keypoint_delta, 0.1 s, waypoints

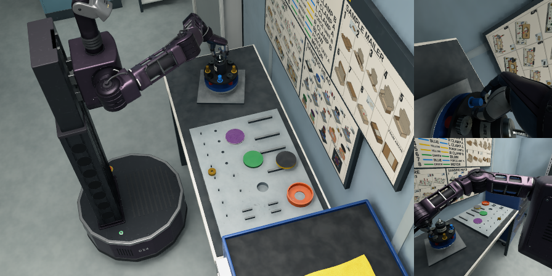R -37 1450 1587, 10 94 -34, 96 1 29, 17, tips 13 19 105, 12 60 106, 5 37 62, -8 34 55, -18 33 50. Base. Camera 1577, -5 78 62, 100 7 0

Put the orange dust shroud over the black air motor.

R501489501494501499502502501t500498500i500503500m500500500r500500500l500500500 B500500500
